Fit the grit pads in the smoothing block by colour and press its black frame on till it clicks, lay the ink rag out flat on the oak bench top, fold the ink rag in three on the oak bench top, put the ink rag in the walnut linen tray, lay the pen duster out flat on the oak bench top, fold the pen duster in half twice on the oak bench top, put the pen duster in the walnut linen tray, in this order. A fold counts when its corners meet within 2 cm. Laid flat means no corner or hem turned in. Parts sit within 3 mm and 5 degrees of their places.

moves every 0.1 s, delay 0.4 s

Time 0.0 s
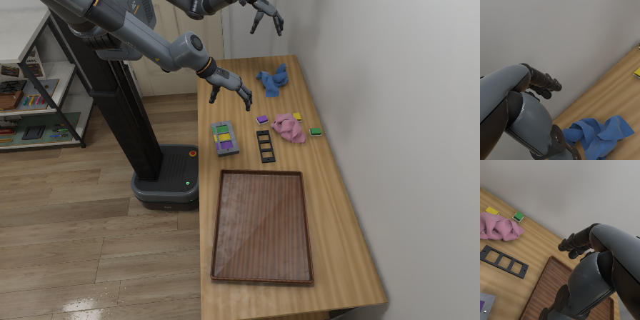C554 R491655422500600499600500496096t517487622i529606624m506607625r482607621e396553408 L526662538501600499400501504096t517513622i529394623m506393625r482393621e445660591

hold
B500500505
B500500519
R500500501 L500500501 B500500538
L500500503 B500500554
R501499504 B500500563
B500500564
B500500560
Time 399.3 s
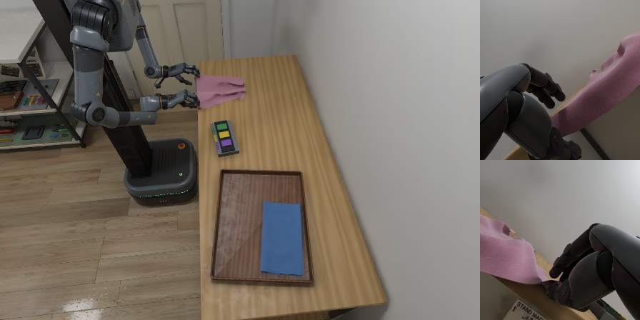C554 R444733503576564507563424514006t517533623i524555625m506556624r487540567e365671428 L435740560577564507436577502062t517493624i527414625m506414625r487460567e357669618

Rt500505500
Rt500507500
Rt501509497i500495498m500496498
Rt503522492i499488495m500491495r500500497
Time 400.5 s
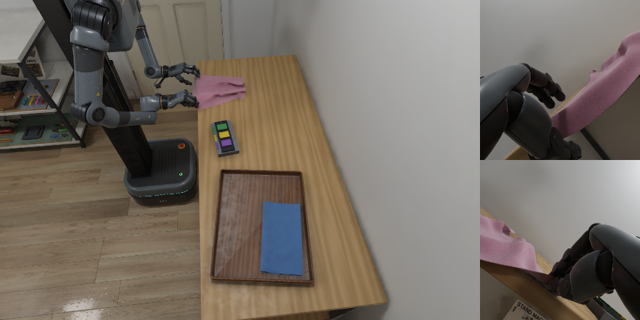C554 R444733503576564507563424514000t516540624i524550625m506545624r487540562e365671428 L435740560577564508436577502062t517493624i527414625m506414625r487460567e357669618

L513499501
L512498501
Rr500501499 L510497501
L507495501
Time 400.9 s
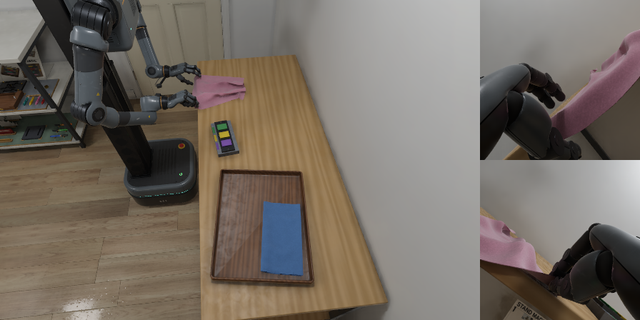C554 R444733503576564507563424514000t516540624i524550625m506546624r487540559e365671428 L437741561577564507436577502062t517493624i527414625m506414625r487460567e358669618

Rr500502499 L504493500
L501491500
L500490500
L500489500
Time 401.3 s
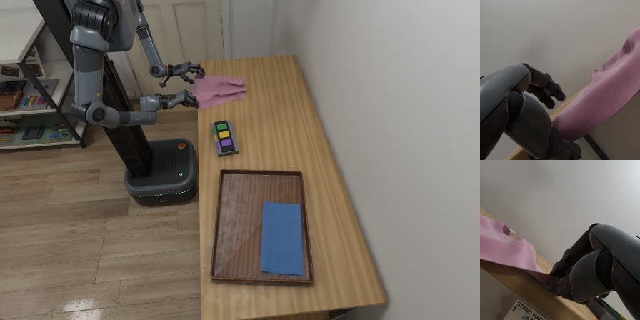C554 R444733503576564507563424514000t516540624i524550625m506546624r487542557e365671428 L442740561577564508436577502062t517493624i527414625m506414625r487460567e360669618

L499489500
L499489500
L499491500
L500494500
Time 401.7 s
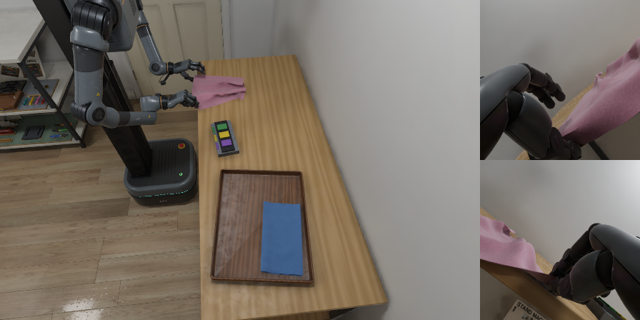C554 R444733503576564507563424514000t516540624i524550625m506546624r486543556e365671428 L442736561577564508436577502062t517493624i527414625m506414625r487460567e360668620

L500496500
hold
L500499500
hold
